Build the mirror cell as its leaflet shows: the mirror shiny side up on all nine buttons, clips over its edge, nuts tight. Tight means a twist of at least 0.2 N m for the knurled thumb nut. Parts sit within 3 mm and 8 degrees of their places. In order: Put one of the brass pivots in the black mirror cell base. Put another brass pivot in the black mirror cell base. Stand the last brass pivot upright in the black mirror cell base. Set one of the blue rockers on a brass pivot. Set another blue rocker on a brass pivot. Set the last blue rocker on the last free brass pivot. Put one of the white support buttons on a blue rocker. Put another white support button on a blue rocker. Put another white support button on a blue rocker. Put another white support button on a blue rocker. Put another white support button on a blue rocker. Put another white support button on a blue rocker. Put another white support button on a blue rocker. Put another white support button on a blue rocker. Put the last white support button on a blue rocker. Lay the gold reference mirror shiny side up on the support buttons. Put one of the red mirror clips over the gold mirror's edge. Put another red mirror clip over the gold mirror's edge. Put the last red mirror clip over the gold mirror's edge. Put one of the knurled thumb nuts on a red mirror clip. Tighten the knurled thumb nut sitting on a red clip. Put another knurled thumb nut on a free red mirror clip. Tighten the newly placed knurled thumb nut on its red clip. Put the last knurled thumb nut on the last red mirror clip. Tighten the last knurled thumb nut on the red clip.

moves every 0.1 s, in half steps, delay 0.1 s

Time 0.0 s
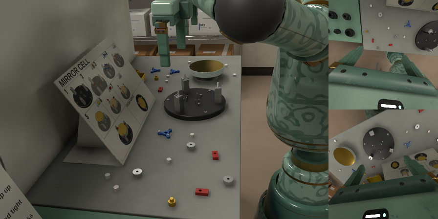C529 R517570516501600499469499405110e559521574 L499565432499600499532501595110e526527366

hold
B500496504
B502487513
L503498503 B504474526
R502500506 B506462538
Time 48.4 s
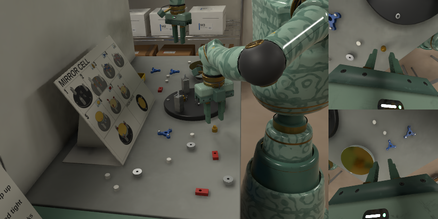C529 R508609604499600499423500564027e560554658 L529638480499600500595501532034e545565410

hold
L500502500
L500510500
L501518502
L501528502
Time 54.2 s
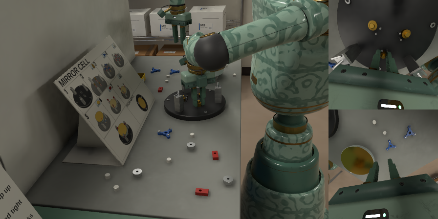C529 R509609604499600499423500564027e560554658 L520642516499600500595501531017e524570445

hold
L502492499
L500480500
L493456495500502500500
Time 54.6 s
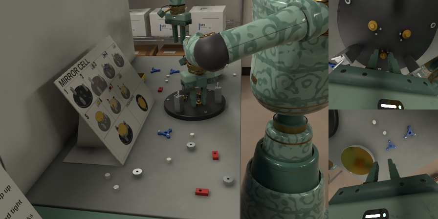C529 R508609604499600499423500564027e560554658 L520641516499600500595501531027e524569445

L486430486500506500508
L465430461500514500500
L438448432500526500510
L419478411500534500500
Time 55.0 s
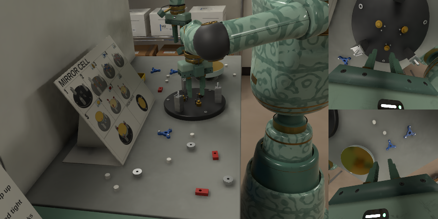C529 R509609605499600499423500564027e560554658 L517630513499600500596501527035e524561441

L406504399497536503514
L497502497500500500500 B500500500
L486502496501498502488
hold
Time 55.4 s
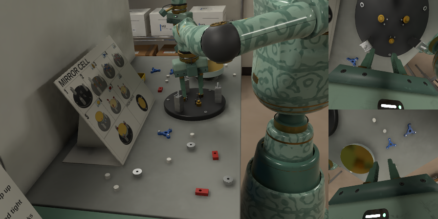C529 R510608605498600499423499564027e560554658 L515627509504600504599495512049e527562435

hold
hold
L503494497494498508500
L504486492492500512500
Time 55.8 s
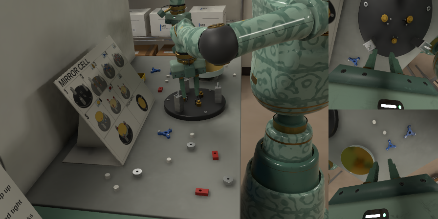C529 R509609605499600499423499564027e560554658 L513627508503600504599496513034e527562435

L505478493
L501472492498502504504
L482476476498506501500
L459486453500514500507
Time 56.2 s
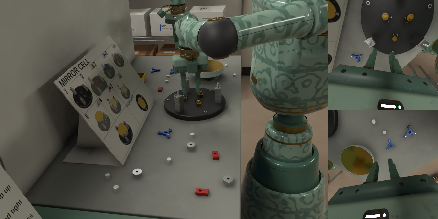C529 R509609605499600499424500564027e560554658 L514623507498600500599502513038e527558435

L435510434499522498500
L421534423500526500509
L418544420500526500500
L426544423498524501500
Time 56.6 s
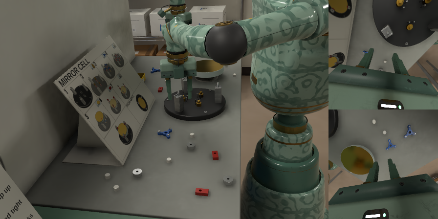C529 R509609605499600499424500564027e560554658 L502625494498600500600502499054e530561428

L446542441498518501500
L465540461498512501500
L481534480500506503500
L492528494
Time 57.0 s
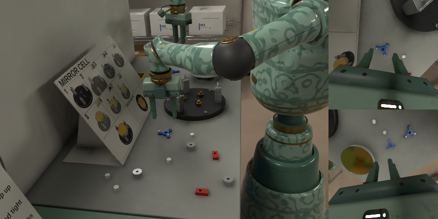C529 R509609605499600499423499564027e560554658 L490634482499600500599501486054e533568424

L499518498
L500506500
L500500500500500500500
hold
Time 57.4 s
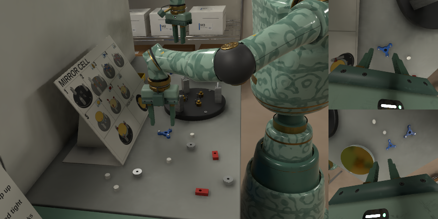C529 R509609605499600499423500564027e560554658 L489638481498600500599502485054e534570425

hold
L500508500
L500518500
L500526500
L500532500502502499500
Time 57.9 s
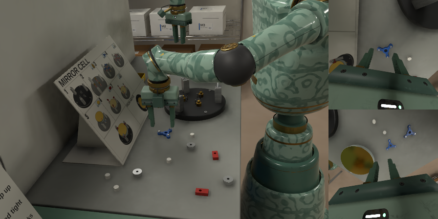C529 R509609605499600499423500564027e560554658 L488640481498600500599502485054e534571425

L500530500
L500522500
L500510500
L500504500
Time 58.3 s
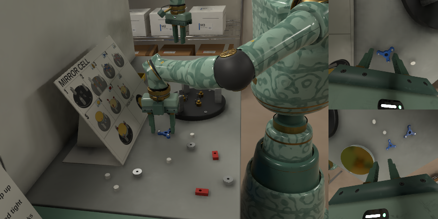C529 R509609605499600499423500564027e560554658 L488646481499600501599501484054e534575426

hold
hold
L502498499500500500460
L502500499500500500460
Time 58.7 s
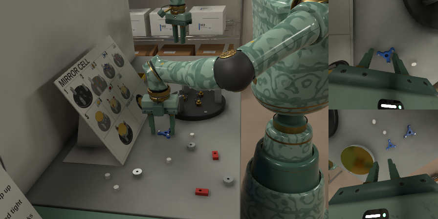C529 R509609605499600499423500564027e560554658 L488646481498600501599502484054e534575426

L502500499500500500462
hold
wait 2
L501486502
L505472503500496500500
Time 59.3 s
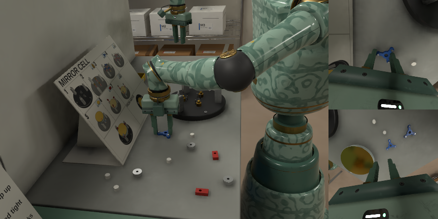C529 R509609605499600499424500564027e560554658 L488646481499600501599501484037e534575426

L531460516500486500500
L564456533500472500500
L591460554500458500500
L607466570500448500500
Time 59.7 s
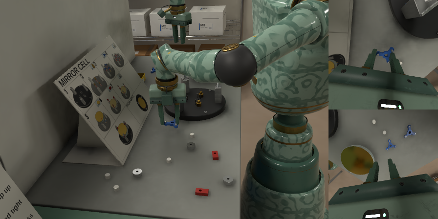C529 R509609605499600499423500564027e560554658 L497638485497600500600503498037e534571424

L607470583500444497500
L596472592500442497500
L576474608500440497500
L553476617502442499500
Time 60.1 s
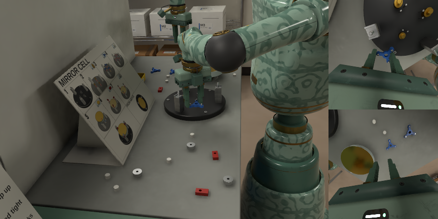C529 R509609605499600499424500564027e560554658 L517632503497600499593503538037e530564430

L532478621502444499500
L516482614502450499500
L508498592503464500500
L505514563503476500500
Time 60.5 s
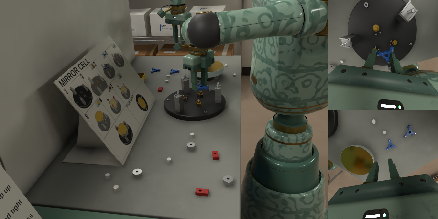C529 R509609605499600499423500564027e560554658 L522629527499600498572502569037e521558453

L503524532501488502500
L502524512
L501516502
hold
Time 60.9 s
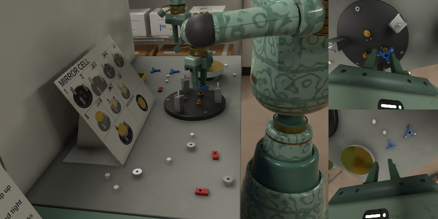C529 R509609605499600499423500564027e560554658 L522633533498600499566502575037e520560462

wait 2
L500500500
L498504501502502499500
L498508501502504499500
L497510500500504500500
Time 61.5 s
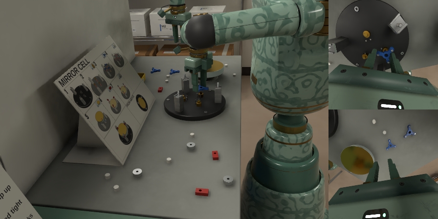C529 R509609605499600499424500564027e560554658 L522634533498600499567502574037e520562462

L497510500500504500500
L500510500
L500512500
L502512499
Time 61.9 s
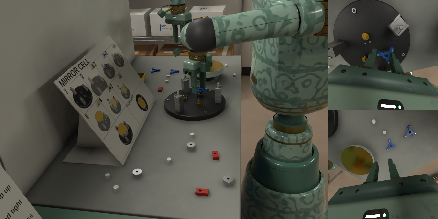C529 R509609605499600499424500564027e560554658 L522636533499600499569501573037e521564462

L500512500
L500510500
L500506500
hold
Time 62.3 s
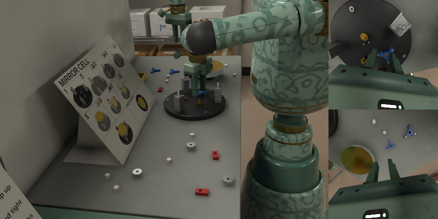C529 R509609605499600499423500564027e560554658 L522639533499600499569501573037e521565462

hold
L500500500
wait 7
L500500500500500500515
L500500500500500500509
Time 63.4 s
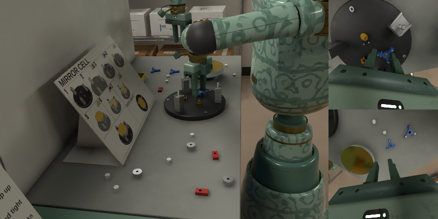C529 R509609605499600499423500564027e560554658 L522639533499600499569501573037e521565462

R500500500500500500505
R500502500500496500500 L500492500
R498504501500490500504 L500482500
R493510504500480500500 L498468481
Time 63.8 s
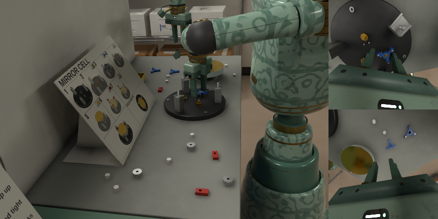C529 R509609605499600499423500564032e560554658 L522638533499600499569501573046e521565462

R485518507500470500515 L496456449
R482532510500456500500 L496454413
R478544511500446500503 L496458384500502500500
R478562511500444500500 L496464369
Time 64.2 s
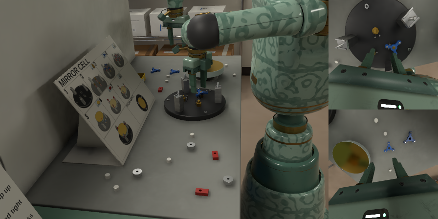C529 R506613606499600499411500546051e559555658 L521630523499600500569501573046e521558452

R480578511500452503500 L496468366
R488578510500464503500 L493470366
R495564507500480500500 L492472367
R500544503500492500500 L492474367
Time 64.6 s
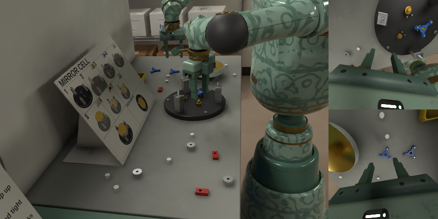C529 R503628608500600499401500513054e556559656 L519623496498600500569501572046e532553425

R503530500 L494474367
R503518500 L494472367
L494472370
R500502500 L495472377
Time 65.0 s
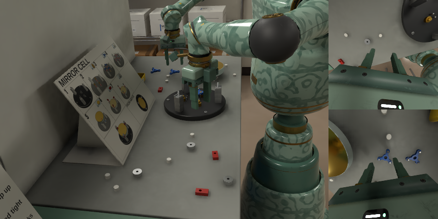C529 R503635609500600499400500509054e555561655 L518617469498600500570501572046e551551404

L496476392
L498480413
L500486443
L500490469
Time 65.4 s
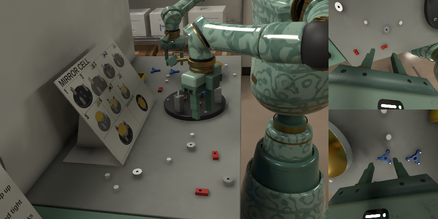C529 R503636609500600498400500509054e555561655 L517613447498600500569501572046e569552394

hold
hold
hold
R503508500 L502500499
